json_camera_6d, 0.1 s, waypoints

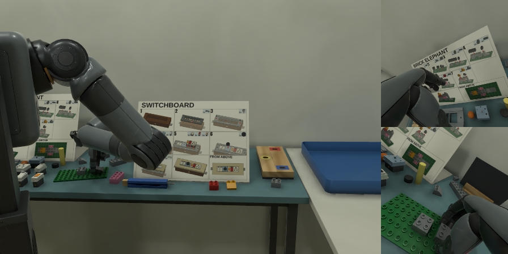R -371 155 1328, -16 96 23, -16 -26 95, 26, tips 17 25 123, 25 68 124, 6 68 124, -14 43 56. L -648 -97 1302, 3 96 27, 38 24 -89, 96, tips 17 13 122, 29 -106 123, 6 -107 125, -18 -107 121. Base. Camera 1286, -3 -96 -27
{"right": {"position": [-0.371, 0.155, 1.328], "rotation": [-0.973, -0.115, -0.199, -0.164, -0.261, 0.951], "gripper": 0.026, "thumb": [0.017, 0.025, 0.123], "index": [0.025, 0.068, 0.124], "middle": [0.006, 0.068, 0.124], "ring": [-0.014, 0.043, 0.056]}, "left": {"position": [-0.648, -0.097, 1.302], "rotation": [0.925, -0.126, 0.359, 0.380, 0.242, -0.893], "gripper": 0.096, "thumb": [0.017, 0.013, 0.122], "index": [0.029, -0.106, 0.123], "middle": [0.006, -0.107, 0.125], "ring": [-0.018, -0.107, 0.121]}, "base": [0.000, 0.000, 0.000]}

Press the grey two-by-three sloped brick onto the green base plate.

{"right": {"position": [-0.369, 0.159, 1.325], "rotation": [-0.974, -0.116, -0.197, -0.162, -0.255, 0.953], "gripper": 0.010, "thumb": [0.022, 0.063, 0.107], "index": [0.023, 0.049, 0.118], "middle": [0.006, 0.050, 0.117], "ring": [-0.013, 0.043, 0.056]}, "left": {"position": [-0.648, -0.097, 1.303], "rotation": [0.925, -0.126, 0.359, 0.380, 0.241, -0.893], "gripper": 0.096, "thumb": [0.017, 0.013, 0.122], "index": [0.029, -0.106, 0.123], "middle": [0.006, -0.107, 0.125], "ring": [-0.018, -0.107, 0.121]}, "base": [0.000, 0.000, 0.000]}
